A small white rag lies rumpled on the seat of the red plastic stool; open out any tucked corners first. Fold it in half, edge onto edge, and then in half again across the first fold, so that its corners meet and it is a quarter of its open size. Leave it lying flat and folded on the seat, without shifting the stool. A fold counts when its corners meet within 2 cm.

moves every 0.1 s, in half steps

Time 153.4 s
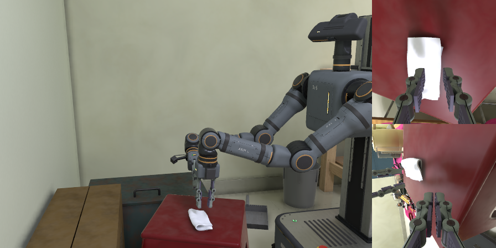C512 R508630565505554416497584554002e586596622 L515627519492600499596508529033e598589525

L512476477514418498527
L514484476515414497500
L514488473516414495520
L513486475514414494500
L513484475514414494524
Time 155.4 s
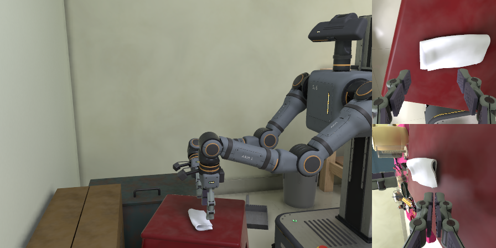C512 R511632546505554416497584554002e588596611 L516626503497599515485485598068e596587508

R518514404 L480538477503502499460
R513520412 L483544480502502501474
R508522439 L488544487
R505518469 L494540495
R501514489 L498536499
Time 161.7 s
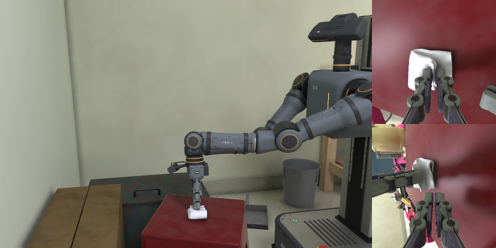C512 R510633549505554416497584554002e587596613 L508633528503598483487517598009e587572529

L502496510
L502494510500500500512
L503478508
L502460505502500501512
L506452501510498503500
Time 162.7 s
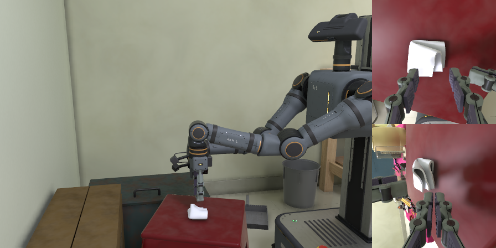C512 R510633549505554416497584554002e587595613 L510624528499600499483501599045e591579528

hold
hold
hold
R505496473500500500509 L512508472500500500497
R507494447500500500518 L523518446500500500495
R508492428 L530528428
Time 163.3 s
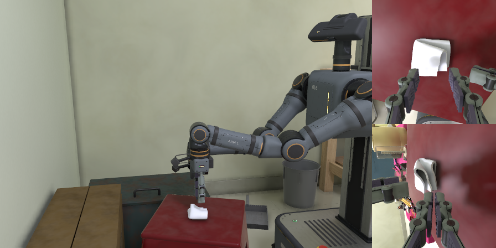C512 R511633545505554416497584554003e587595610 L511625524500600500483500599041e592581525

R508494428 L528530431
R508500445 L520532452
R506506467 L512534472
R504512488 L505534489
R502514496 L504530497
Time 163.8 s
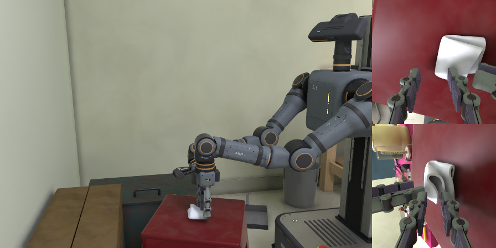C512 R512634534505554416497584554020e587592604 L515633514500600500483500599040e596587520

R503514499 L503518499
R502512501
R502508501 L502500501
hold
hold
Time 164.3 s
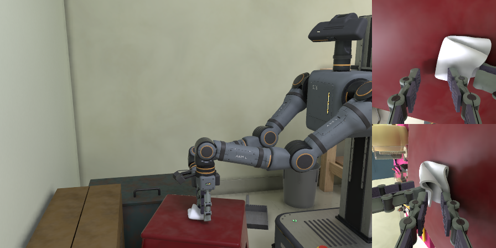C512 R512637534505554416497584554020e586592605 L515635514500600500483500599040e596587520

hold
R501498498 L498498504
R502498496 L495498509
L494498512
L494498512
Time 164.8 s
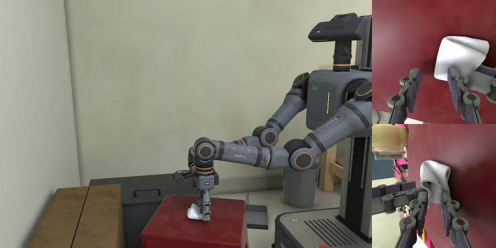C512 R512637533505554416497584554020e586592604 L514636516500600500483500599040e595586521

L493496510
L493498510
L495498511
L495498511
L497498510
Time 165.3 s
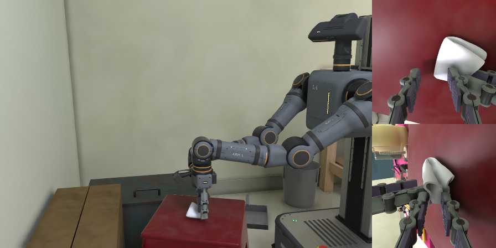C512 R512637533505554416497584554020e586592604 L513636518500600500483500599040e594585522

hold
L501498503
hold
hold
L502494501
L502490501
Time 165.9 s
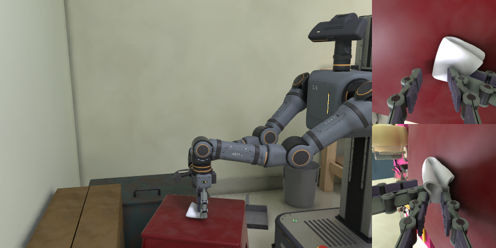C512 R512637534505554416497584554020e586592604 L513635518500600500483500599040e594584522

L502486501
L500482500500500500505
L498472504
L494462508500500500525
R501490503 L493462514
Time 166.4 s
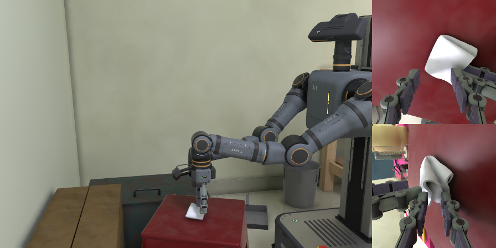C512 R512637534505554416497584554020e586592604 L512631518500600500483500599050e593583522

R504484506 L491470518500500500535
R509482518 L493480519
R515486528 L494488517
R519492537 L496490512
R519494539
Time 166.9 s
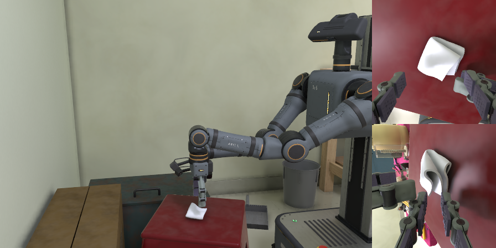C512 R514634538504554416497584554020e590596606 L510627522500600500483500599086e591580524

R515496528
hold
hold
hold
R503498504500502500497 L499516506500500500503
R504498509500506500494 L498534513
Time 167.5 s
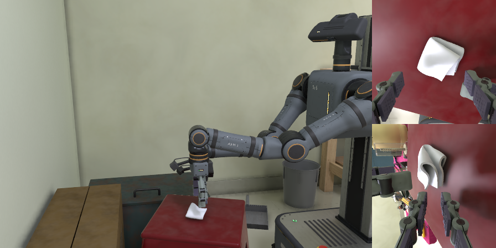C512 R515634541504554416497584554020e592598608 L510627522500600500483500599086e591580524

R507500513500508500500 L499546515
R508502511500508500500 L499544511
R507502508 L501538507
L501536503
R502498501 L502534501
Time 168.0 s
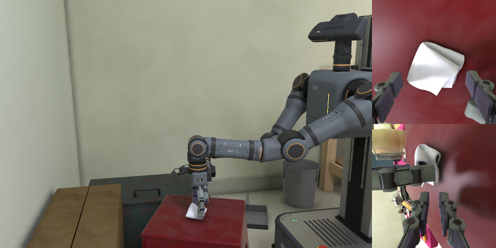C512 R516634543501554416500584554014e596601609 L509637525501600500483500599089e591579524

L503532499500500500492
L503518499
L503504499500500500485
L500492500501500503500
L503492499
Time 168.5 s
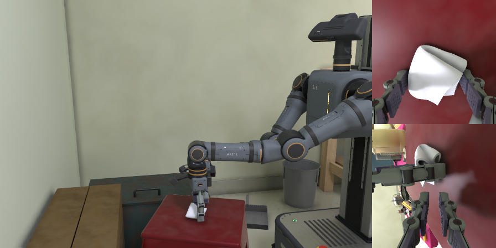C512 R516634543501554416500584554014e595601609 L509641525500600500483500599074e590579524

hold
hold
hold
L503496499500500500495
hold
hold
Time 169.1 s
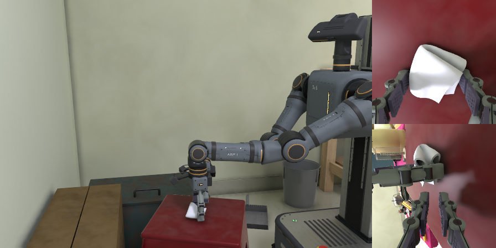C512 R516634543501554416500584554014e595601609 L509640525500600500483500599069e591580524

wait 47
L502496501500500500495
hold
L502494501500500500490
hold
L501494498
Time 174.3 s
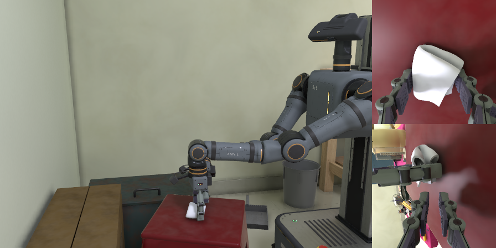C512 R516634543501554416500584554014e595601609 L509640525500600500483500599059e591580524

hold
hold
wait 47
L502498501500500500505
hold
L503500499
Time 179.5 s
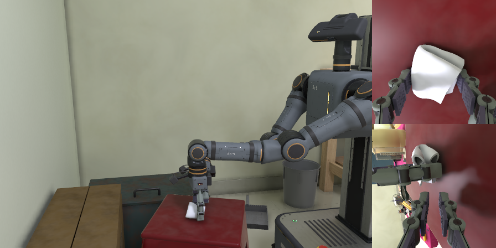C512 R516634543501554416500584554014e595601609 L509640525500600500483500599064e591579524

hold
L503500499500500500503
hold
L502498501500500500504
hold
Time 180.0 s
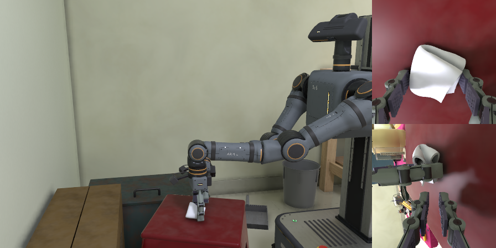C512 R516634543501554416500584554014e595601609 L509640524500600500483500599071e591579524

L503498499
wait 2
R501500485
R500502469
R500502455
R500502455
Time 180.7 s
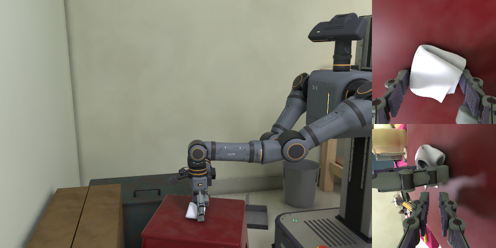C512 R516635538501554416500584554014e595600607 L509640524500600500483500599071e591579524

R500500460
R501498462
R502500465
R503498468
R502498479
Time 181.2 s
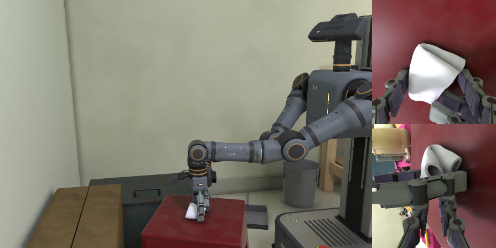C512 R516635530501554416500584554014e593597602 L509640524500600500483500599071e591579524

hold
hold
hold
R503494508
R502490514
R502490523
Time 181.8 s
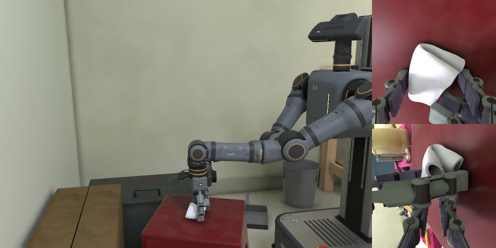C512 R516635531501554416500584554014e594597602 L509640524500600500483500599071e591579524

R502492528
R500494531
R501494530
R502496519
hold
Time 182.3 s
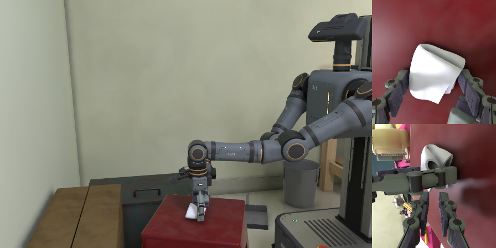C512 R516634536501554416500584554014e595599605 L509640524500600500483500599071e591579524

hold
R502498501
hold
R503498499
R503500490500498500500
R505502478500496500500
R504502471500494500500
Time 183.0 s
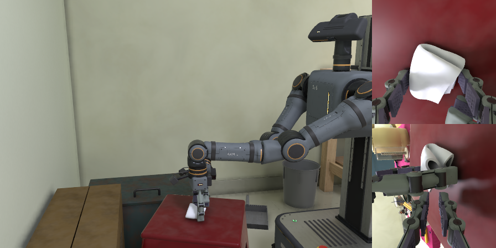C512 R517634535501554416499584554014e594598604 L509640524500600500483500599071e591579524

R505502469500492500500
R502498474
R504496479
R501494485
R502494487
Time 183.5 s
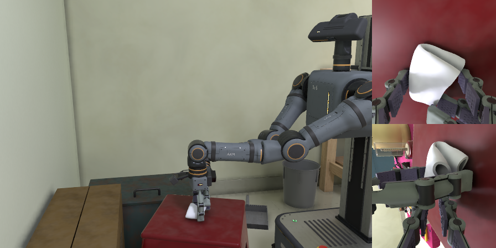C512 R517635529505554416497584554014e592595601 L509640524500600500483500599071e591579524

R502496492
hold
hold
hold
R501496498500500500494
R501498498500500500493
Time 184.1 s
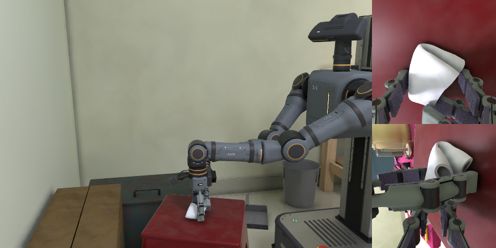C512 R517634528505554416497584554011e592595601 L509640524500600500483500599071e591579524

R500498496500500500493
hold
R499496497499500502495
hold
hold
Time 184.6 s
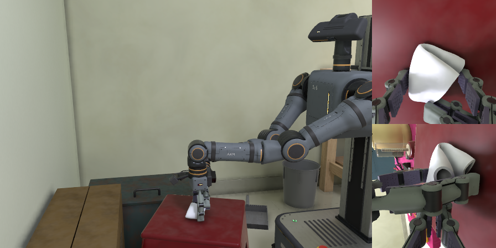C512 R517634527504554416497584554002e591595600 L509640524500600500483500599071e591579524

hold
hold
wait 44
R501498507
R499498511
R496500516
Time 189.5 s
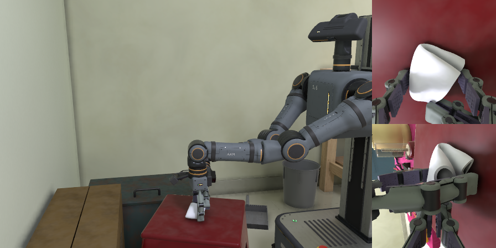C512 R516634528504554416497584554002e591595601 L509640524500600500483500599071e591579524

R496500516500500500500
R495498518
R497498519
R498498517
R499500515
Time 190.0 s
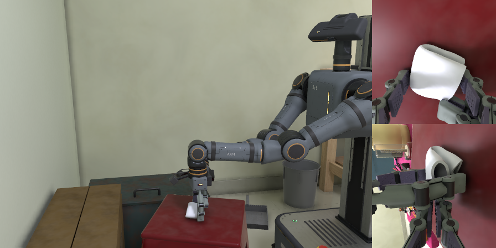C512 R515635532504554416497584554002e591595603 L509640524500600500483500599071e591579524

R499498511
hold
hold
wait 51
R499502502
R497504505
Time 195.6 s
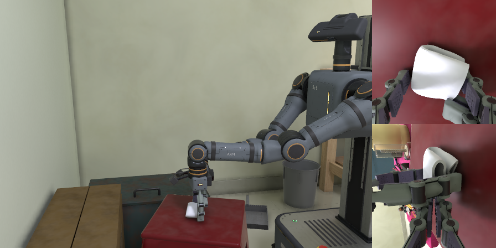C512 R515635533504554416497584554002e590595604 L509640524500600500483500599071e591579524

R497506510
R497506510500500500510
R499502506500500500506
hold
hold
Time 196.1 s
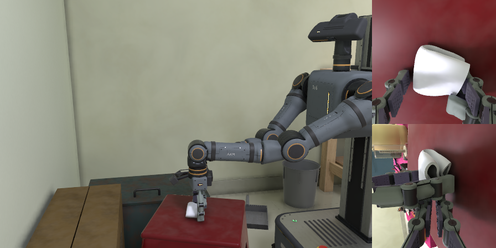C512 R514636535504554416497584554006e589595605 L509640524500600500483500599071e591579524

R502498501500500500507
R502498501
R502496501
hold
R503496504
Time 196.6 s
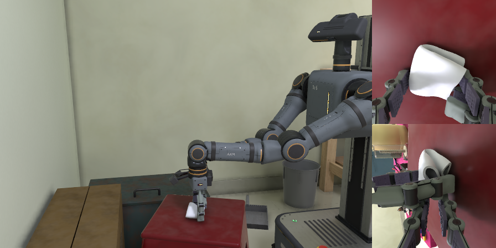C512 R514636535505554416497584554013e589595605 L509640524500600500483500599071e591579524

R502494510
R502492519
R503490526
R502490530500500500513
R506490546
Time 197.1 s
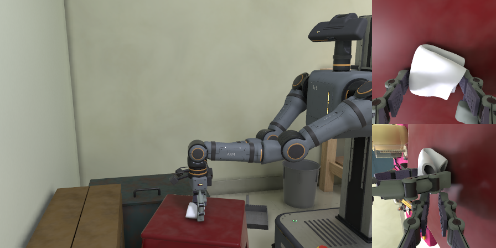C512 R514635539504554416497584554013e590597607 L509640524500600500483500599071e591579524

R507488557
R508490547
hold
hold
hold
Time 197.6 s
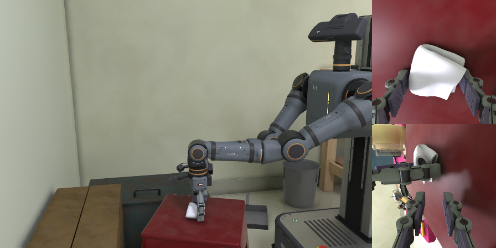C512 R515633547504554416498584554026e592599611 L509640524500600500483500599071e591579524

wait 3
L502498501500500500505
L502496501500500500511
L502494501
L503494499499500502512
L503494499
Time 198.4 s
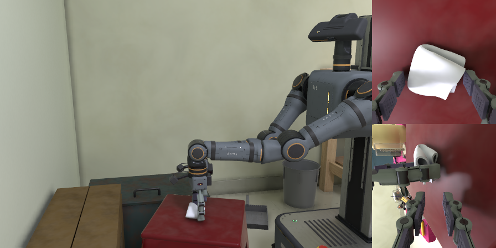C512 R515633547505554416498584554026e592599611 L509640524500600500483500599087e591579524

L503492499500500500506
L502476501
L502458501500500500506
L504444502
L504440502500500500508
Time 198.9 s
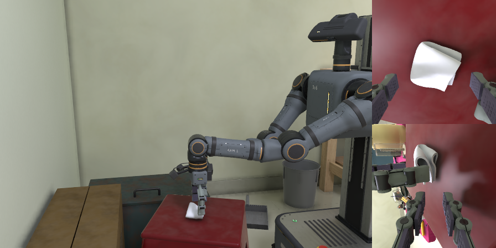C512 R515633547505554416498584554026e592599611 L509634524500600500483500599099e591580524

L505438503
L504440505
L505456503
hold
hold
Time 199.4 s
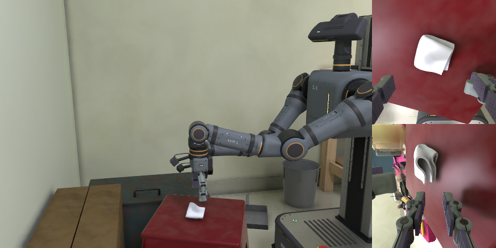C512 R515633547505554416498584554026e592599611 L510623525500600500483500599106e591579525

hold
R499478529500500500507 L510462489500500513500
R499458555500500500514 L520426479502500528500
R497442577 L529400470502500537500
R498438580500500500540 L532396467502498537500
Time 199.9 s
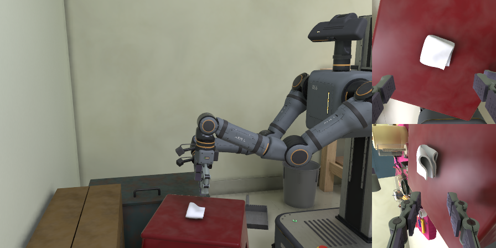C512 R515628554504554416498584554040e592600616 L512613522487599501483497599106e596586527

R495434585 L531398466502498537500
R496426592500500500540 L527404469502498535500
R496422597500498500540 L520432479502498523500
R496424592500498500536
R497448563 L504492497499500502500
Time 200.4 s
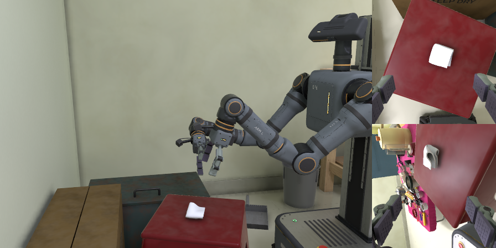C512 R514614572504555417497584555090e590599631 L517596517465594502483491598106e601592526

R500474531
hold
hold
L503498499
hold
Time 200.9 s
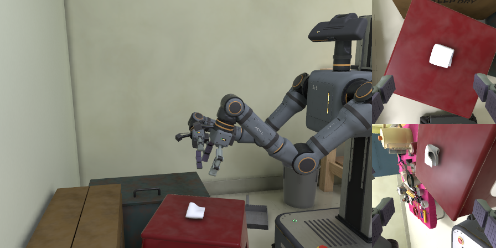C512 R513609578505555416497584555106e589598634 L517596516465594502483492598106e601592526

hold
hold
hold
hold
hold
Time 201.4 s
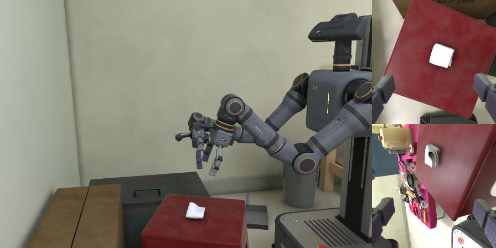C512 R513609578505555416497584555106e589598634 L517596516465594502483492598106e601592526

done
